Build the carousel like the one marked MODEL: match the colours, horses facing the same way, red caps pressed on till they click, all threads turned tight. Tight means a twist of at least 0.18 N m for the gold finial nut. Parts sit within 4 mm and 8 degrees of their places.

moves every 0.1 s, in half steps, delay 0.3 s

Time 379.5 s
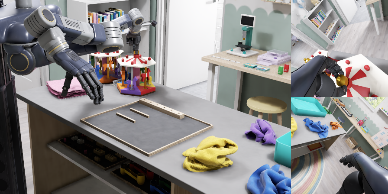C521 R453605537502600500593498463096t515488623i521606624m504606625r487607622l472604602e473579601 L487644821500600500501500400022t516472624i524434625m506436625r490460563l479461557e422625775

L506502496500604500500l500500498
L504502496498602500500r500499497l500500498
L504502496498604500500t502490498l500499498
L504502496500602500500r500499498
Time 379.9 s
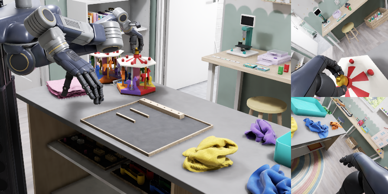C521 R453605537502600500593498463096t515488623i521606624m504606625r487607622l472604602e473579601 L487644821499600501428500431021t515471624i523434625m506435625r490460560l479460554e408628776

L504502496500596500500l500499499
L504502496498582500500
L504502496498548500500t502489497r500499499l500499499
hold
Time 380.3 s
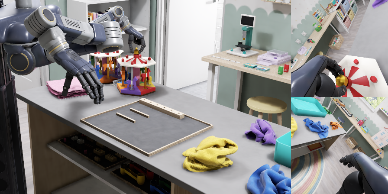C521 R453605537502600500593498463096t515488623i521606624m504606625r487607622l472604602e473579601 L487644821500600501400500502022t514471624i523434625m506435625r490459557l478459552e412623778

L504502496498504502500
hold
hold
L504502496500494502500t501492498i500504499m500503499r500499500e458508508
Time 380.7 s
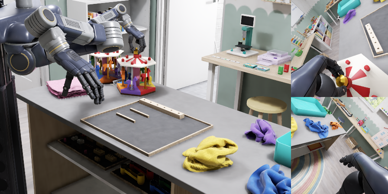C521 R453605537502600500593498463096t515488623i521606624m504606625r487607622l472604602e473579601 L487644821501600501408501539022t514472624i523434625m506436625r490458556l478458551e420615779

L504500496498490502500t500498500i500501500m500501500r500499500
L504502496498492502500t500501500i500499500m500499500r500501500
L504502496498490502500t501502500i500497500m500498500r500501500
L502504496498458502500t501503500i500496500m500496500
